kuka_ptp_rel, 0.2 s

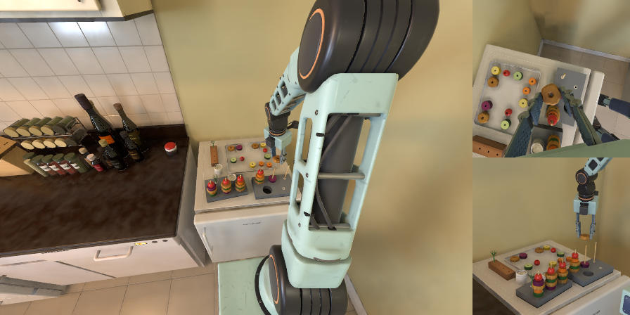R joints 7 21 -2 114 -20 36 67, 496 -131 187, 14 -24 -96, -87 -50 -1, 44. Torso joints 430. Base. Camera 0 126 718, 69 -8 -72, -12 -99 0

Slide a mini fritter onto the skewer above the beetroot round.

PTP_REL {A1 -0.17, A2 -0.19, A3 -0.06, A4 0.39, A5 -0.09, A6 -0.17, A7 0.22}
GRIP(38.2)
